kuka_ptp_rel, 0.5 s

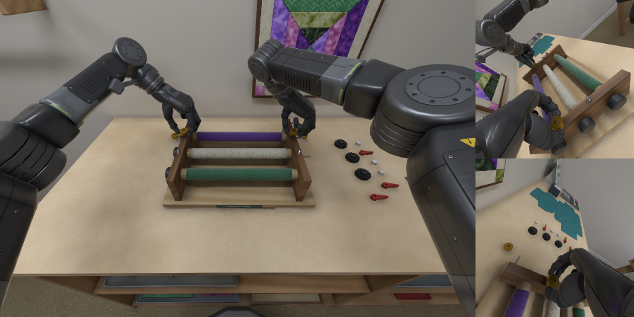R joints 115 8 -110 50 88 -115 136, 611 -175 131, 0 0 -100, -20 -98 0, 22, tips 16 27 124, 24 64 125, 6 65 125, -10 40 65, -21 39 59. L joints 100 27 -74 49 115 -92 -69, 611 165 131, -1 0 -100, 10 100 0, 24, tips 15 -26 125, 24 -65 125, 6 -66 125, -10 -40 66, -21 -39 59. Torso joints 196. Base. Head 0 36. Camera 155 1 462, 71 0 -70, 0 -100 0

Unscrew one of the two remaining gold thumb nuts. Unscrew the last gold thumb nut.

R: PTP_REL {A1 4.76, A2 9.22, A3 -1.15, A4 21.38, A5 -6.62, A6 12.59, A7 -15.77}
R: GRIP(5.1)
R: SET_thumb({thumb_x 1.3, thumb_y 12.9, thumb_z -4.6})
R: SET_index({index_x -0.8, index_y -7.2, index_z -2.1})
R: SET_middle({middle_x -0.1, middle_y -6.7, middle_z -2.4})
R: SET_ring({ring_x 0.1, ring_y -0.2, ring_z -4.3})
R: SET_little({little_x 0.2, little_y 0.1, little_z -3.6})
L: PTP_REL {A1 -0.19, A2 10.79, A3 -2.53, A4 21.97, A5 -9.39, A6 19.09, A7 36.21}
L: GRIP(5.3)
L: SET_thumb({thumb_x 2.0, thumb_y -21.3, thumb_z -6.6})
L: SET_index({index_x -0.8, index_y 9.1, index_z -3.2})
L: SET_middle({middle_x -0.8, middle_y 10.5, middle_z -4.6})
L: SET_ring({ring_x 0.1, ring_y 0.0, ring_z -5.0})
L: SET_little({little_x 0.8, little_y -1.3, little_z -4.2})
